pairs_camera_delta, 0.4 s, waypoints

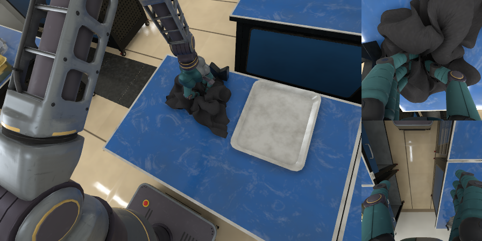R 319 554 239, 21 44 87, 48 -83 30, 202, tips 0 -119 232, 37 116 235, 0 116 235, -37 116 235. L 99 -157 1032, 26 38 89, -64 76 -14, 15, tips 0 20 229, 37 -18 232, 0 -23 234, -37 -24 234. Camera 867, -22 -44 -87

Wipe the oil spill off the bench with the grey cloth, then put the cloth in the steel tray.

R: position x=+0 y=+0 z=+0 rotation rx=+0.0 ry=+0.1 rz=-0.1 | L: position x=-9 y=+4 z=+5 rotation rx=+0.0 ry=-0.4 rz=+0.1 grip=-14 thumb thumb_x=+0 thumb_y=-15 thumb_z=-6 index index_x=+0 index_y=+5 index_z=-2 middle middle_x=+0 middle_y=+11 middle_z=-3 ring ring_x=+0 ring_y=+11 ring_z=-4
